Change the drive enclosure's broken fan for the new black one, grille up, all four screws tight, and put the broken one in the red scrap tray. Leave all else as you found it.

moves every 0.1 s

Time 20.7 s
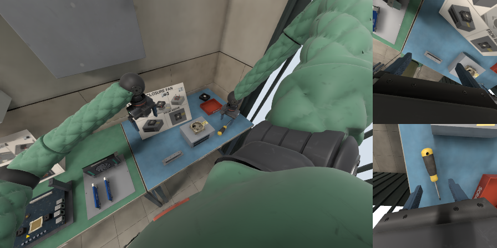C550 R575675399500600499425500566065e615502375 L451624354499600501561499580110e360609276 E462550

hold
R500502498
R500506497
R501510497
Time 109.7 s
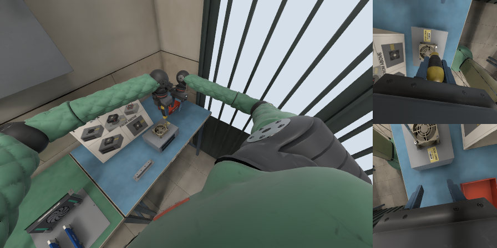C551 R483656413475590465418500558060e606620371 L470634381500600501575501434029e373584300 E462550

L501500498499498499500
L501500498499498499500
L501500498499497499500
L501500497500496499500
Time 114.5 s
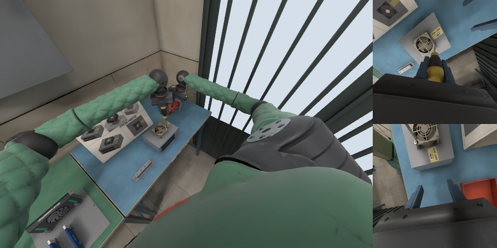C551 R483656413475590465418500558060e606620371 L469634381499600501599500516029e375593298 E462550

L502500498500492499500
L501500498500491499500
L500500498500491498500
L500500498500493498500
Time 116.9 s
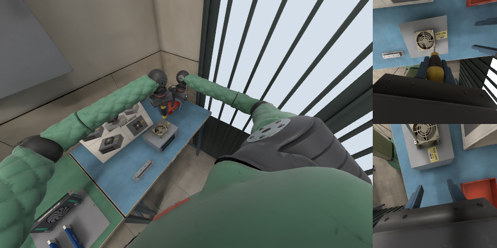C551 R483656413475590465418500558060e606620371 L468634382499600501584500555029e376598297 E462550

L501500497501497499500
L501500498500497499500
L501500498500497499500
L501500498500497499500
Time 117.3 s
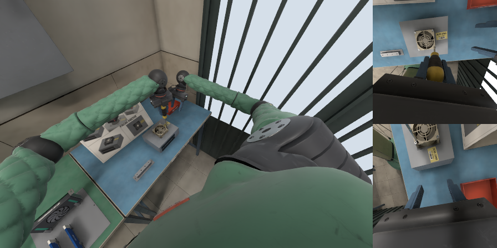C551 R483656413475590465418500558060e606620371 L468634381499600502581500558029e376598297 E462550

L501500498500497499500
hold
L501500498500498499500
L501500498500496499500
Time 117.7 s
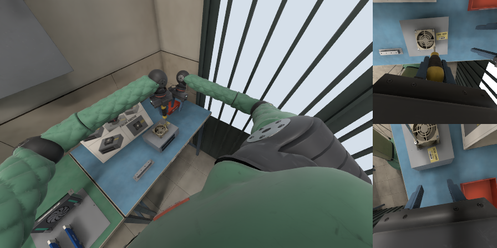C551 R483656413475590465418500558060e606620371 L468634381499600502579500561029e376599297 E462550

L501500498500493499500
L500500498500492498500
L500500498500492498500
L501500498500492499500
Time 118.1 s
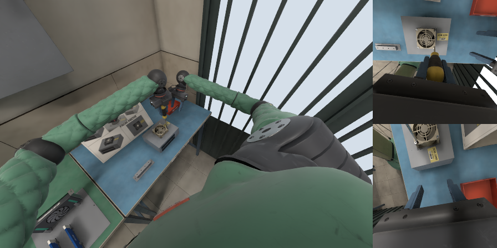C551 R483656413475590465418500558060e606620371 L468634382499600502572499570029e377600296 E462550

L501500498500492499500
L501500498500491499500
L501500498500491499500
L501500499500492499500
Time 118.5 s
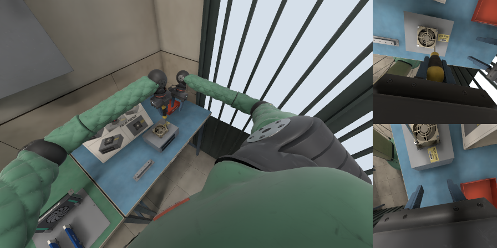C551 R483656413475590465418500558060e606620371 L468634381499600502562499578029e377602296 E462550

L501500499500492499500
L501500499500492499500
L500500499500492499500
L500500499500491499500
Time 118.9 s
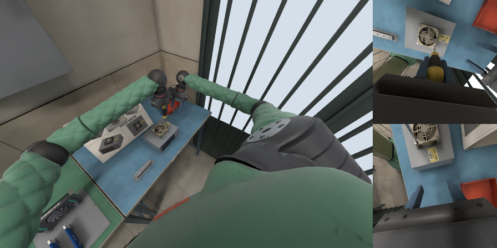C551 R483656413475590465418500558060e606620371 L468634382499600501552499585029e378604296 E462550

L500500499500491499500
L501500499500492500500
L501500497501492500500
L500500497501492499500
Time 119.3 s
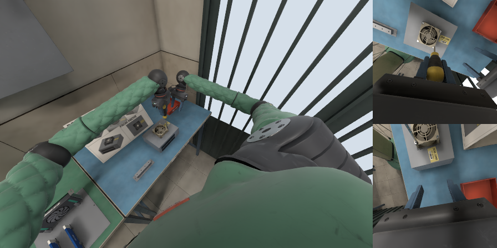C551 R483656413475590465418500558060e606620371 L468634381499600502542499591029e379605296 E462550

L500500499500492499500
L499500499500492499500
L501500499500491500500
L500500499500493500500
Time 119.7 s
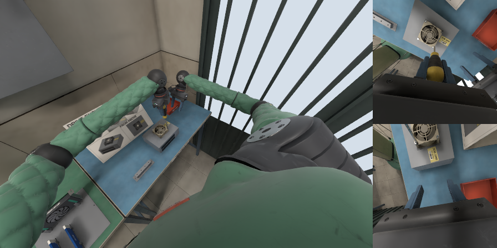C551 R483656413475590465418500558060e606620371 L468634382499600501530499595029e380607295 E462550

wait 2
L500500498
hold
L499497498
L500496497501500500500e501495504
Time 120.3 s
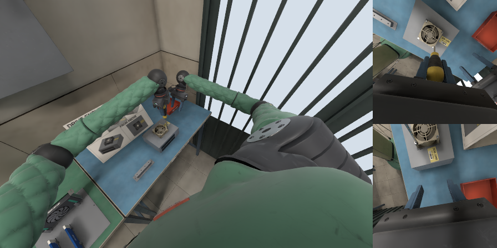C551 R483656413475590465418500558060e606620371 L468634382499600501529499596029e380607295 E462550

L501495497501500501500
L501495498e501490505
L501496497501500501500
hold
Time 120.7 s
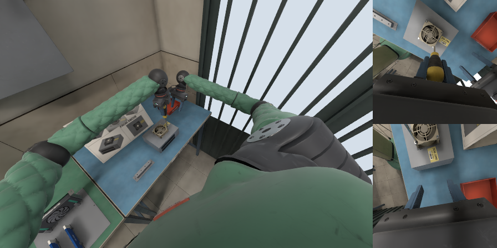C551 R483656413475590465418500558060e606620370 L469633381497600503529498596029e379604296 E462550

hold
hold
L500498499500510500500e498486506
L500498499500527500500
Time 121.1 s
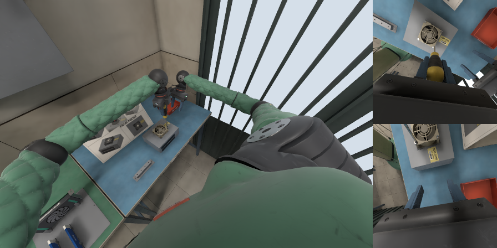C551 R483656413475590465418500558060e606620370 L469633381497600503539498592029e378602296 E462550

L499497499500539500500e494479506
L501498498500543500500
L500498498500543500500
L500498498500543500500e498485504
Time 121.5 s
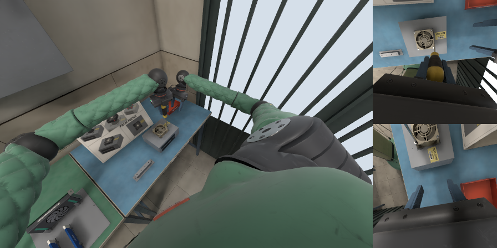C551 R483655413475590465418500558060e606620371 L469633381500600504586498551029e375594297 E462550

L500498498500543500500
L499498499500544500500
L499499498500544500500
L501498498500543501500
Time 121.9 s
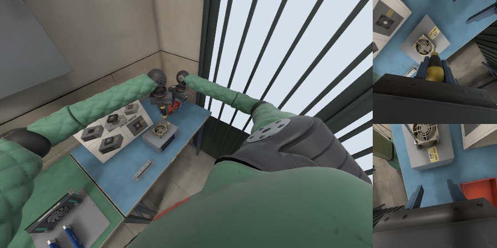C551 R483656413475590465418500558060e606620370 L469633381502600503599499488029e372589298 E462550

L502498498500544501500e502486506
L500498498500544500500
L499497499500544500500
L500498498500544500500
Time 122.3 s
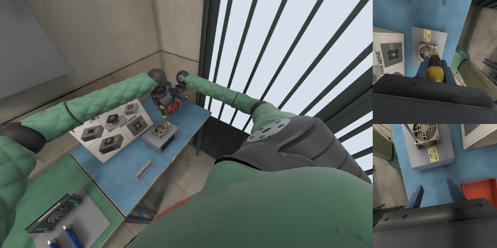C551 R483656413475590465418500558060e606620370 L470633381503600501572499430029e371583299 E462550

L500498498500543500500
L499498498500544500500e502489505
L499498499500536500500
L500498498501518500500
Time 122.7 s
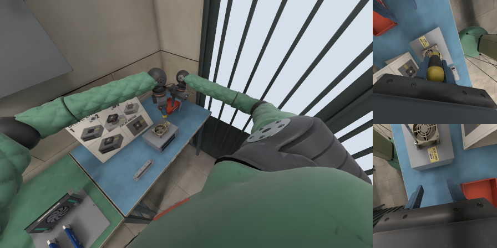C551 R483655413475590465418500558060e606620371 L469633381503600500524499403029e371578300 E462550

hold
hold
L500498498500500500500
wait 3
L499500498
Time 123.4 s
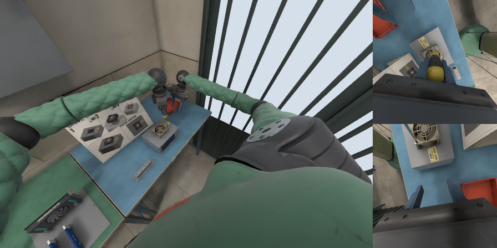C551 R483655413475590465418500558060e606620371 L470633380503600500523499403029e371578299 E462550

L499501498
L500501498
L500500498
L500500498
